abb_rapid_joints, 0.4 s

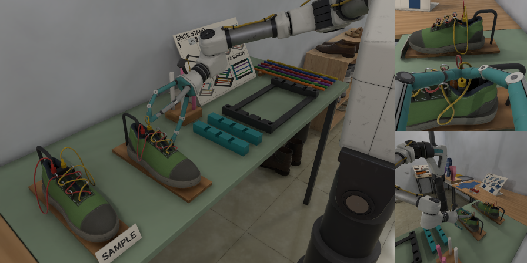R joints 57 51 -78 86 141 -45 34, 580 -69 946, 12 91 -39, 82 -31 -48, 83, tips 0 -4 199, 4 3 198, -116 67 179. Torso joints 476. Camera -10 487 1419, 51 -67 -54, -80 -61 1
MoveAbsJ [57.1,50.5,-77.5,86.3,141.4,-44.6,33.6], vmax, fine, tool0;
g_MoveTo 82.7;
Set_thumb [0.0,-4.0,198.9];
Set_index [4.3,2.9,198.4];
Set_middle [-116.1,66.9,179.5];
Set_torso [475.8];

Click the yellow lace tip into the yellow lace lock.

MoveAbsJ [56.8,50.3,-77.3,85.9,141.4,-44.8,33.3], vmax, fine, tool0;
g_MoveTo 81.2;
Set_thumb [0.0,0.5,197.8];
Set_index [-2.7,-5.5,194.5];
Set_middle [-115.7,66.6,180.0];
